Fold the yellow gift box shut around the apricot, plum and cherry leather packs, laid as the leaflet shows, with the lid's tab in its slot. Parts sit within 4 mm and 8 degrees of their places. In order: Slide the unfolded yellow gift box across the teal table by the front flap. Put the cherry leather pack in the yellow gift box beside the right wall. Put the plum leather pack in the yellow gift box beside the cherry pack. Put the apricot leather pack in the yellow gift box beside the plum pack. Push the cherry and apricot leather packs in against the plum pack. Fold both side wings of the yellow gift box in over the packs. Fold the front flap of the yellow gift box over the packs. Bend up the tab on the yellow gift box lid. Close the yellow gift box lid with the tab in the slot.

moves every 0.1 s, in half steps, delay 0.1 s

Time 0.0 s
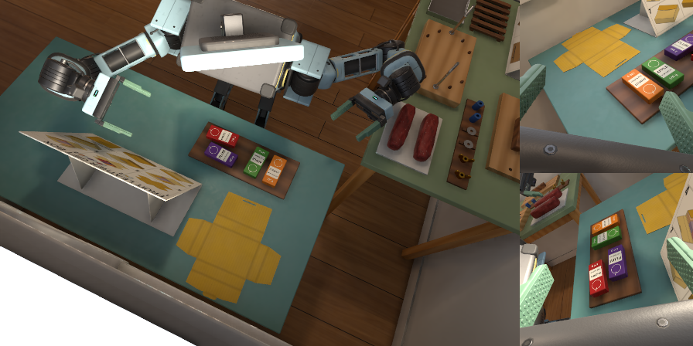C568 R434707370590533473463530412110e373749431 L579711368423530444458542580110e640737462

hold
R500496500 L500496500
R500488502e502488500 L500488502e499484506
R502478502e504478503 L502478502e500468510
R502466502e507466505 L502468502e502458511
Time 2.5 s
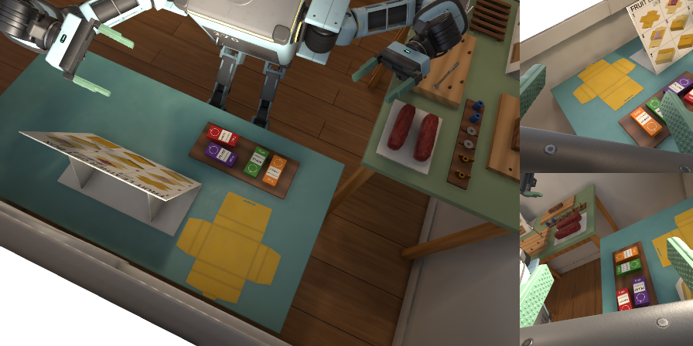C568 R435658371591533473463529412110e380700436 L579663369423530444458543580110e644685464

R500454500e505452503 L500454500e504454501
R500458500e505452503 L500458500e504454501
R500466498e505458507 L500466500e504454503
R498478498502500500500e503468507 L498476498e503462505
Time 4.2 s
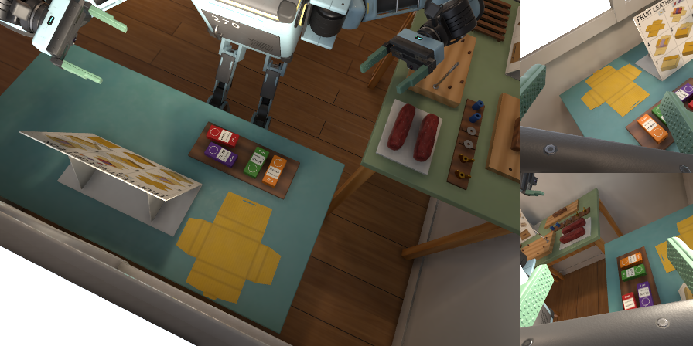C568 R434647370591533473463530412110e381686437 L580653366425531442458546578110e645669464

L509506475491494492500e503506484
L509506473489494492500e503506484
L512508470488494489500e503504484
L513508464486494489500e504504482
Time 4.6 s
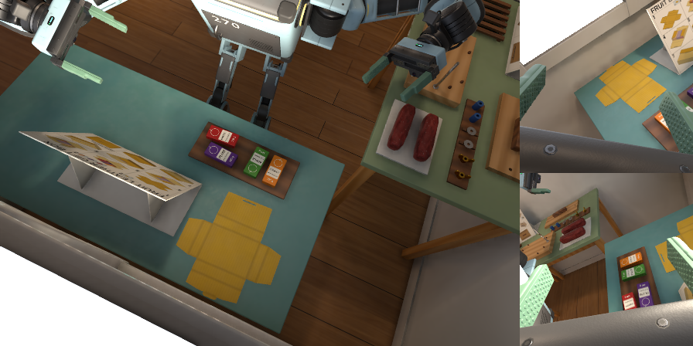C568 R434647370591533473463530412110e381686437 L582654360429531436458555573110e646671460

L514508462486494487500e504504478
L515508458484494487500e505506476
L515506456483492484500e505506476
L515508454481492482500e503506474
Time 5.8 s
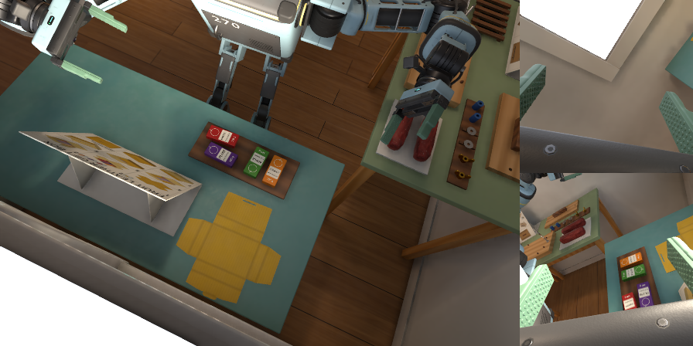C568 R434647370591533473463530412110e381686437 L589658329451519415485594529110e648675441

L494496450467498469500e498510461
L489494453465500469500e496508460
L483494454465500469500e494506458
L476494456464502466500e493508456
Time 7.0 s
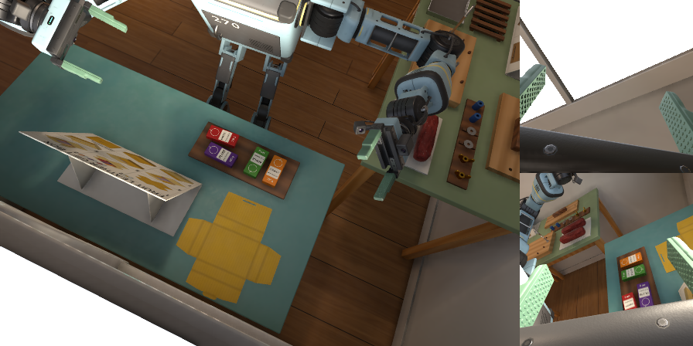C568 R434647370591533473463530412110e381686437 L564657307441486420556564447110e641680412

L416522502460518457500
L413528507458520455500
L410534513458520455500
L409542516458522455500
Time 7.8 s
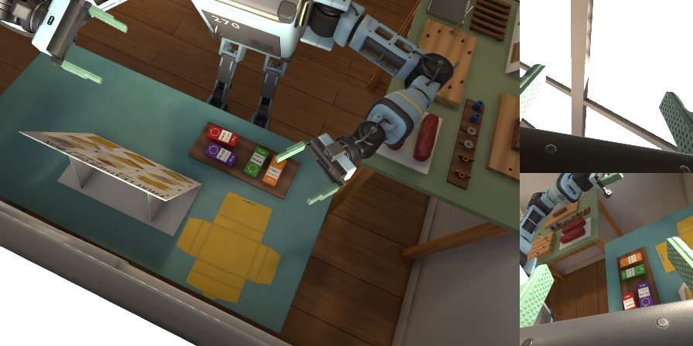C568 R434647370591533473463530412110e381686437 L526675313411496454546478414110e629683393

L427578528460526453500
L433584529460526453500
L441586529462528454500e464502464
L450588527463528452500e464504466
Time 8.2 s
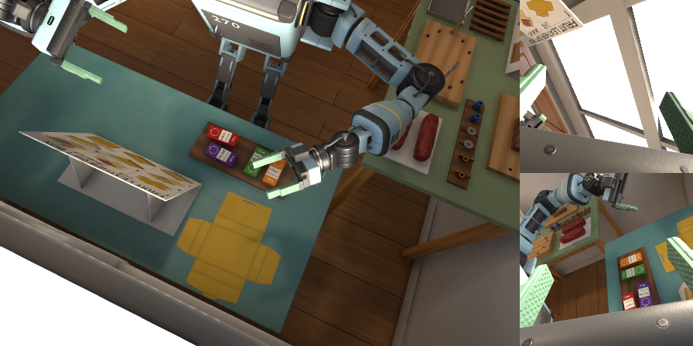C568 R434647370591533473463530412110e381686437 L511693320406517471514442420110e622683386

L457590522463528452500e464504468
L464588517462528454500
L471590515464528454500
L480584510464526456500e466500475
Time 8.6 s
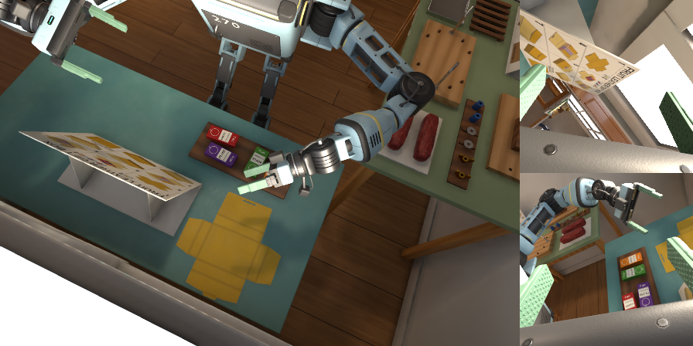C568 R434647370591533473463530412110e381686437 L503713324412543482475424441110e614684379

L486580507464524456500e468502477
L491578502466524456500e464502476
L495570497465524458500e465498479
L500566492467522461500e469500482
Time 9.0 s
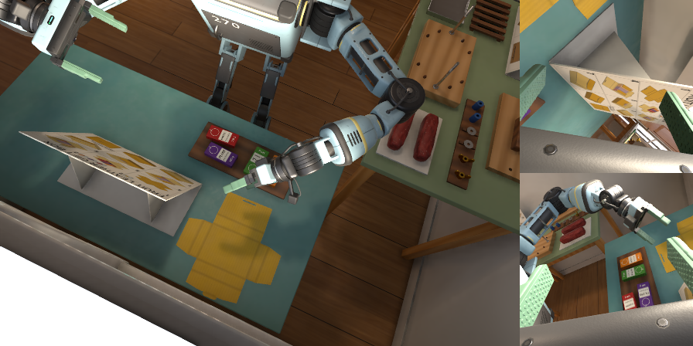C568 R434647370591533473463530412110e381686437 L501730324426565483441425469110e607684374

L502560488469522461500e465500481
L505552485469520461500e469498484
L505546483471518464500e470498486
L506540481472518466500
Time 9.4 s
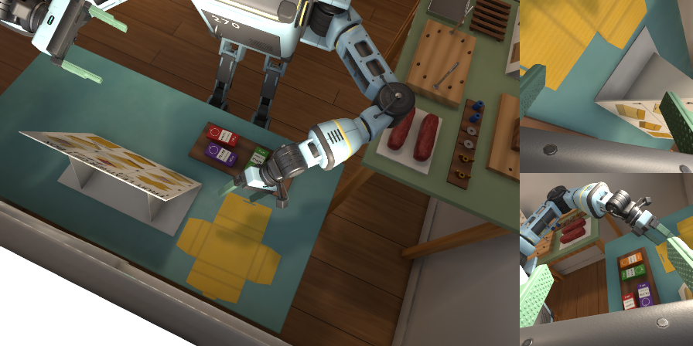C568 R434647370591533473463530412110e381686437 L502742321443579477419441496110e600684371

L506532479472518468500
L508528479473516470500
L506522479475514473500
L505518476475512475500
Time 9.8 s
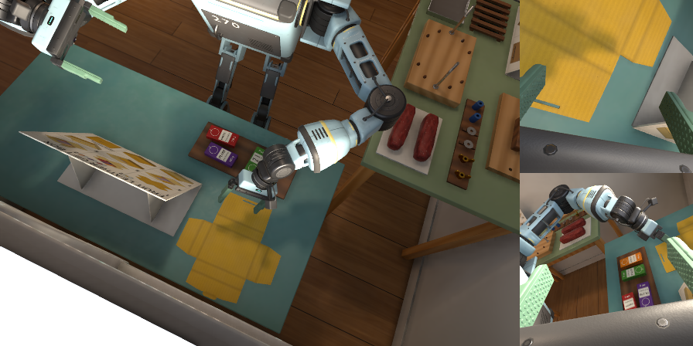C568 R434647370591533473463530412110e381686437 L503747317457584468410459515110e596684369

L505514476476512475500e477504491
L504508478480510478500
L504506480482510480500
L502502482483508482500
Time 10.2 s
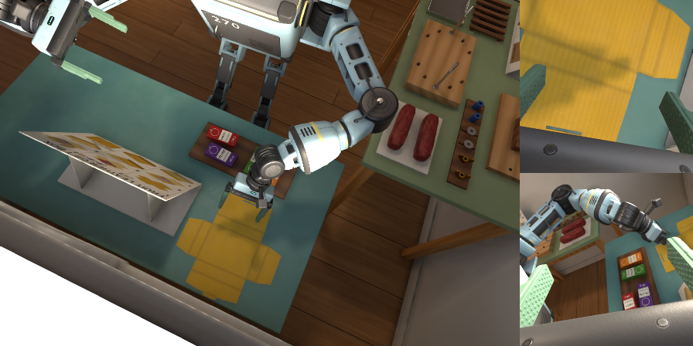C568 R434647370591533473463530412110e381686437 L504750312469584456406481530110e590684366

L503504486485508485500
L501500486486506487500
L500500488488506489500
L500500490489504492500
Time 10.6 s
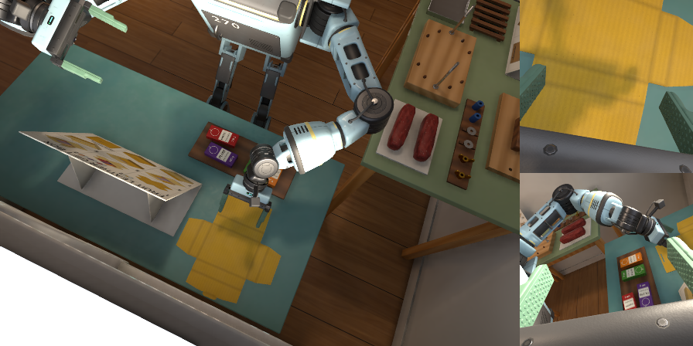C568 R434647370591533473463530412110e381686437 L504750309475582449407494536110e587683366

L500500492493502493500
L499498496495502495500
L500498498496502497500
hold
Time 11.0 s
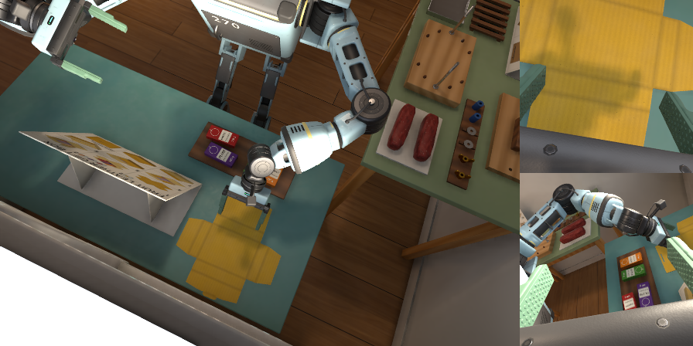C568 R434647370591533473463530412110e381686437 L504750308478581446407500537110e586683365

hold
hold
L502520500500500500488
L502538500500498500471
L504554503
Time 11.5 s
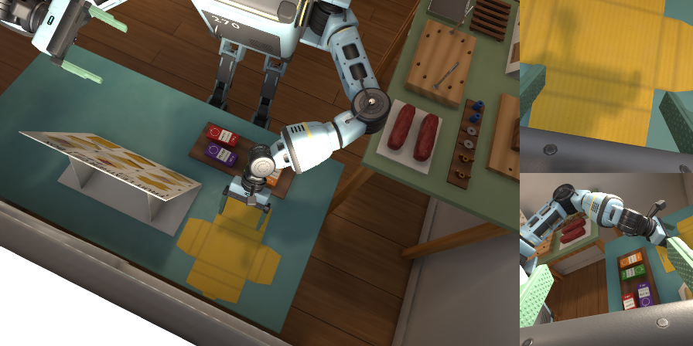C568 R434647370591533473463530412110e381686437 L505753308478581446407500537097e585685365

L505558503500498500481
L505554503
L504544503
L502530502
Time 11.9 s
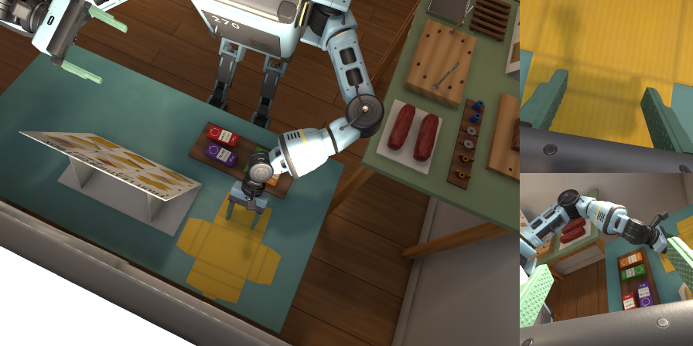C568 R434647370591533473463530412110e381686437 L506764308479581445407500536071e584692365

L500518502
L500510500
L500510500500500500503
L500512500
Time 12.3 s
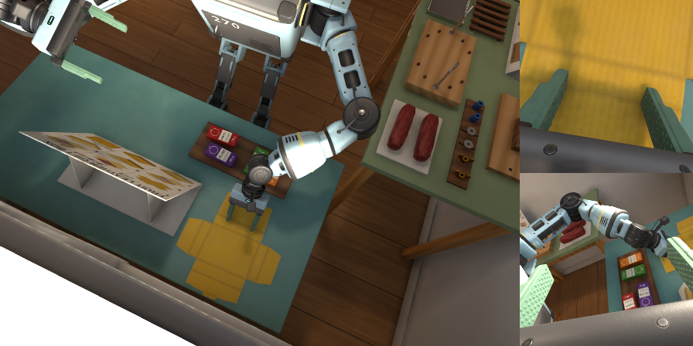C568 R434647370591533473463530412110e381686437 L506768309479581445407500536071e584693366

L502514500500500500496
L513516498
L525516497502500498500
L535516497
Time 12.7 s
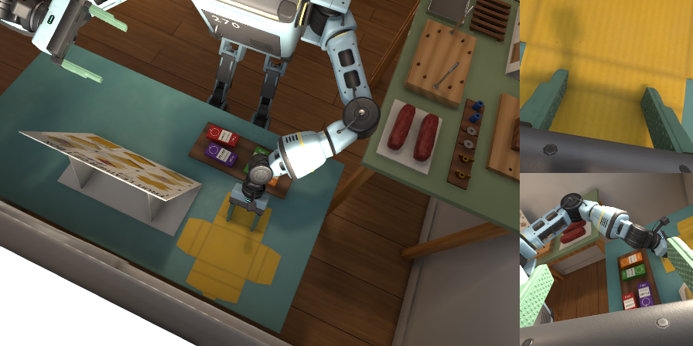C568 R434647370591533473463530412110e381686437 L506768308478580444407500536070e585694366

L542516496e525496507
L542516496502500498500e525494507
L542516496
L541516498
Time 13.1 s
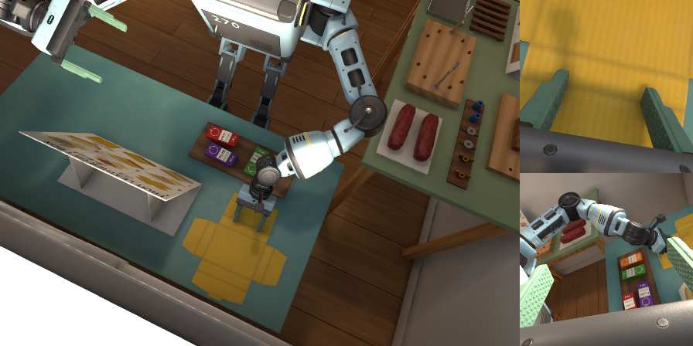C568 R434647370591533473463530412110e381686437 L513768308478580444407500537070e590692367

L541516498504500499500
L542516496
L540516496
L537516497502500498500
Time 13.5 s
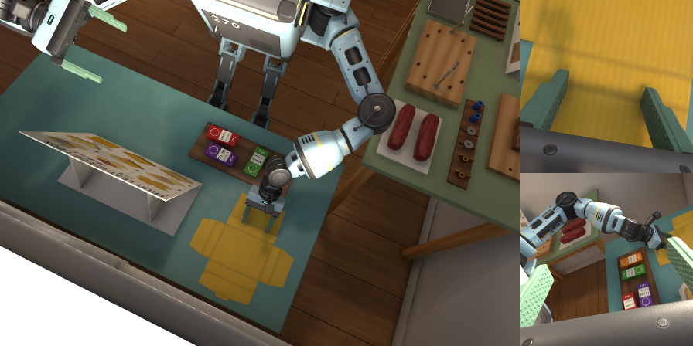C568 R434647370591533473463530412110e381686437 L519768307477580445408500538070e595692369

L535516497
L527516499
hold
hold
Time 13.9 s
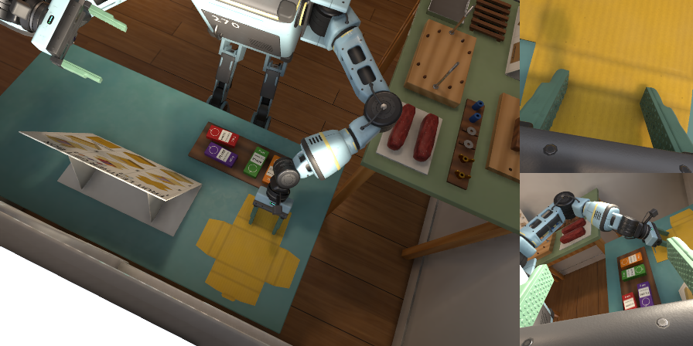C568 R434647370591533473463530412110e381686437 L524768306477580445408500539070e599692370

hold
L516512499
L523508498
L521496498
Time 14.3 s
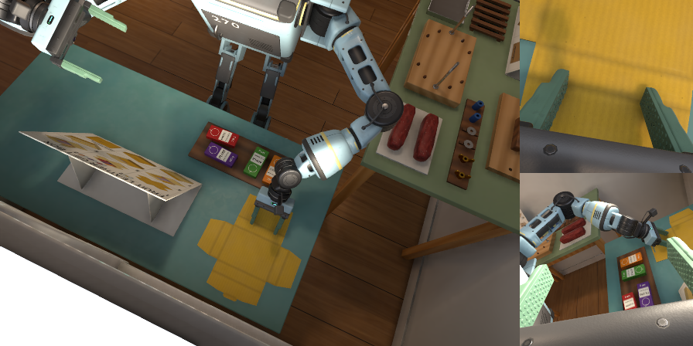C568 R434647370591533473463530412110e381686437 L526768306477580445408500539070e600692371

L511480498502498498500e506480501
L500464498
L498462502
L500478502
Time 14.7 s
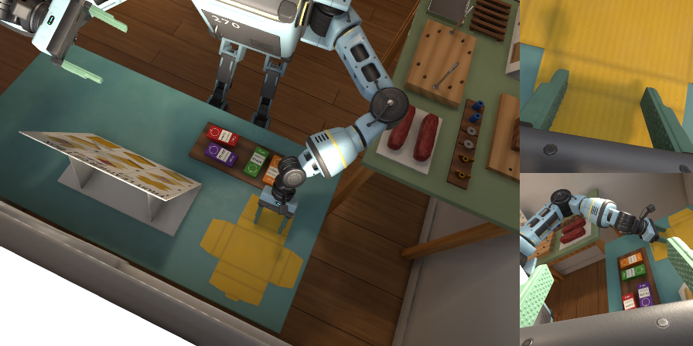C568 R434647370591533473463530412110e381686437 L527762306478581445407500538070e602688372

L502492500
hold
hold
L504482511
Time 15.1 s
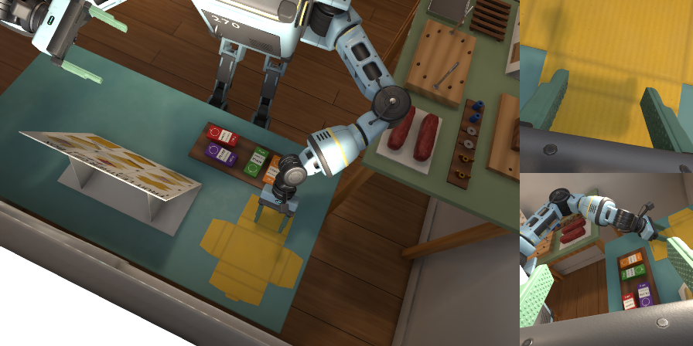C568 R434647370591533473463530412110e381686437 L527761306478581445407500538070e602687372

L505462525500502500503
L498450551500514500500
L485450573500530502500
L471466582500542502495e535478521
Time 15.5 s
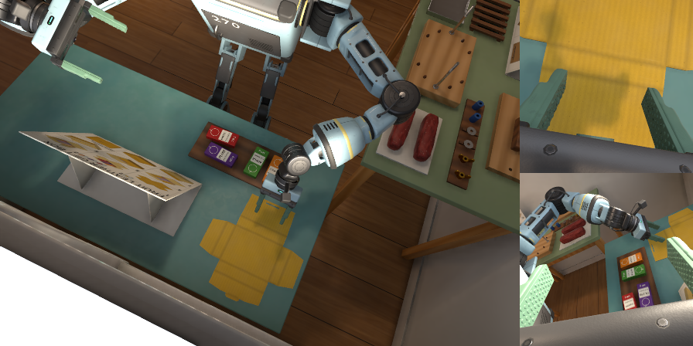C568 R434647370591533473463530412110e381686437 L527753314474581447410500544073e607684374

L460488586500550502494
L455500585500554502500
L457500583500554502500
L459500584500554502500
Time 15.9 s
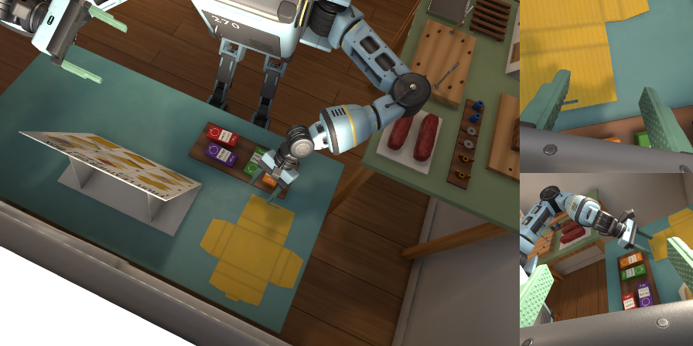C568 R434647370591533473463530412110e381686437 L519750332455580460433499574067e613682378

L459500582500554502500e500490500
L460500580500554502503e491484494
L460500580500554502497
L461502582500554502500
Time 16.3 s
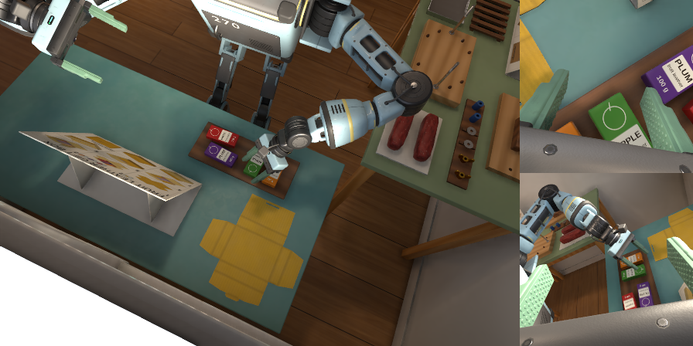C568 R434647370591533473463530412110e381686437 L509750352441579483472499596068e613679378

L463500582500554502496
L463500584500554502500
L462502586500554502500
L459512584500550502500
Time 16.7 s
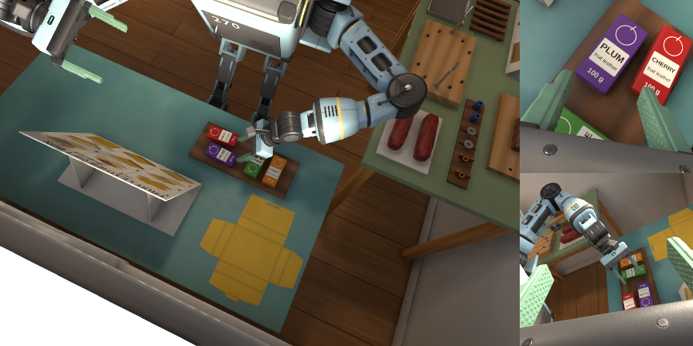C568 R434647370591533473463530412110e381686437 L501750370438578508512499599064e607679374

L458522577500544502500e446514473
L465528554500530502503e454512476
L476528528500514502500
L487520512500504500496
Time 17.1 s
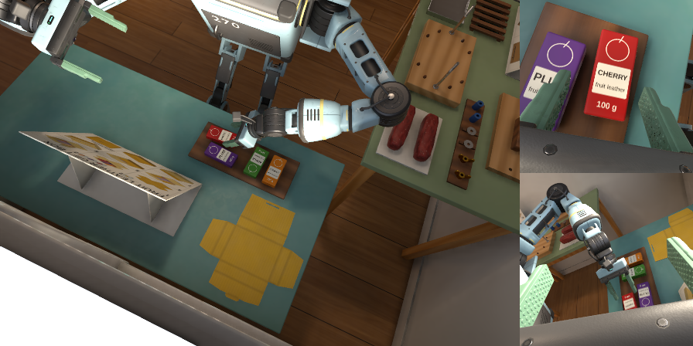C568 R434647370591533473463530412110e381686437 L493755382440577522535500594067e598682369

hold
hold
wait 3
L505510503500500500503
L509520508
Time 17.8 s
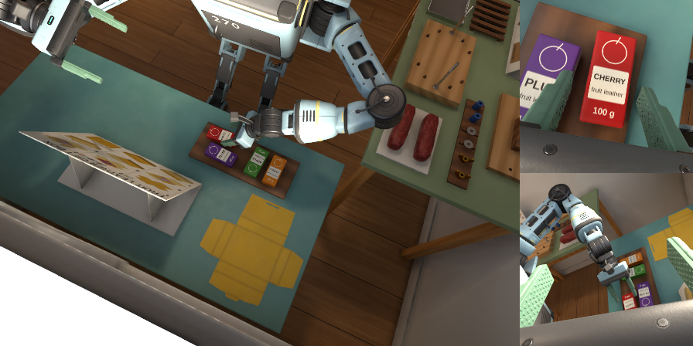C568 R434647370591533473463530412110e381686437 L493756383440577522535500594063e597683369

L507524507500500500496
L501522504
L498520502
L496516501500498500478
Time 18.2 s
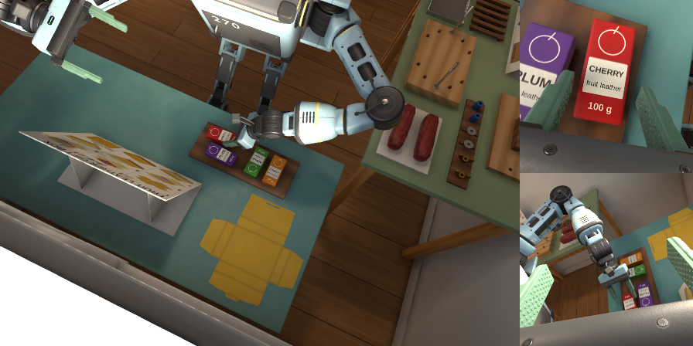C568 R434647370591533473463530412110e381686437 L494761384441577522535500594061e597686369

L496510499
L498506498
hold
hold
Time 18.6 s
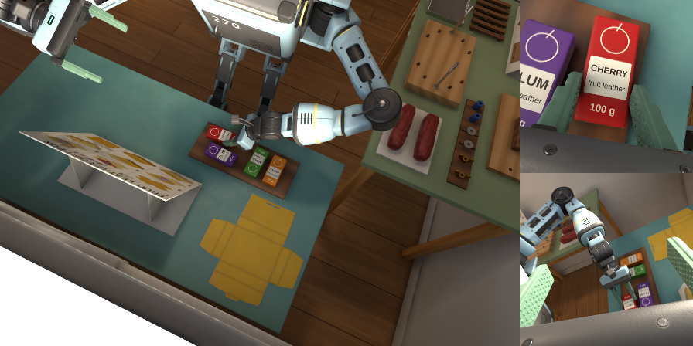C568 R434647370591533473463530412110e381686437 L493762384440577522534500594047e596686369

hold
L500484492
L501462484500496500500
L502450460500484500500e515470507
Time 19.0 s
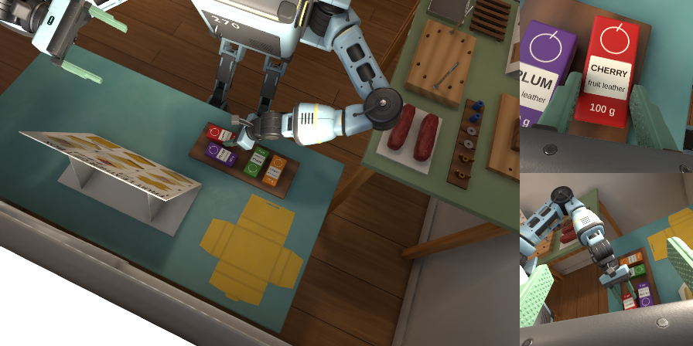C568 R434647370591533473463530412110e381686437 L493759382440577521533500594047e597685369

L505454434500470500500e519466508
L505472413500458502500
L507490405500450502500
L507496402500446500500
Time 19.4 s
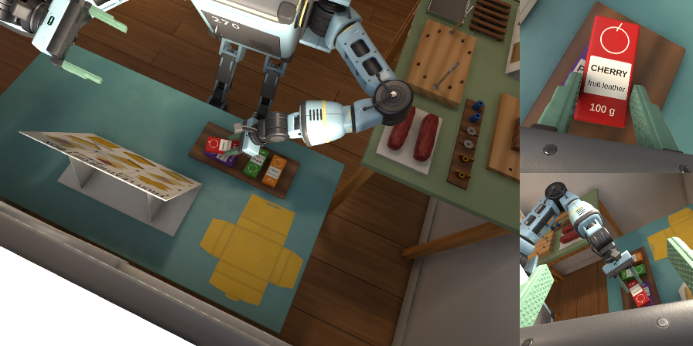C568 R434647370591533473463530412110e381686437 L494752365436577503504500600047e601680371

L509500404500446500500
L509500406500446500500e498512500
L509500406500446502500e491510496
L511498406500446502500
